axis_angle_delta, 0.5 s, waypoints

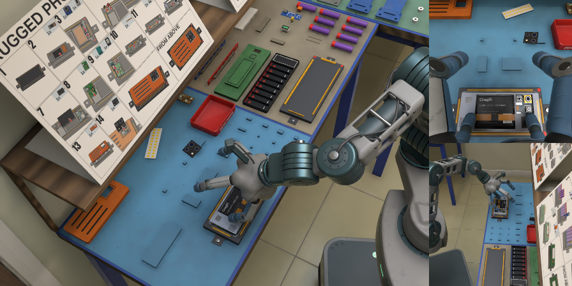R 535 -32 80, 58 -27 -77, -79 -41 -45, 134, tips 0 -77 158, 76 0 157, 0 77 158, -76 0 158. Base. Camera 434 551 1061, 12 -58 -81, -99 -10 -8

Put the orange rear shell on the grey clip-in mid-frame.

position: 0.0 0.0 2.0; rotation: -0.41 -0.91 -0.03 0.5; gripper: 13.4; thumb: 0.0 0.0 0.0; index: 0.0 0.0 0.0; middle: 0.0 0.0 0.0; ring: -0.1 0.0 0.0
